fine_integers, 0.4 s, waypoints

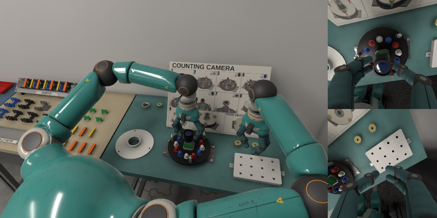R 513 -301 136, 0 0 -100, -18 -98 0, 13, tips 0 -15 146, 12 15 146, -12 15 147. L 483 -70 105, 0 1 -100, 10 -100 -1, 44, tips 0 31 145, 12 -30 147, -12 -30 147. Base. Camera -59 -406 789, 59 48 -65, 57 -82 -9
51298,-30058,13590,31252,-2780,42,1343,0,-1543,14559,1152,1502,14640,-1152,1517,14655,48283,-6988,10515,-31303,-1559,-47,4355,0,3096,14542,1152,-2981,14686,-1151,-2958,14680,0,0,0

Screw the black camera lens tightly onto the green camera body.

51294,-30042,13593,31252,-2777,42,1357,0,-1590,14583,1151,1482,14645,-1151,1509,14687,48371,-6913,10496,-27257,-15529,-145,4376,0,3114,14542,1152,-3084,14681,-1151,-2976,14678,1,1,0
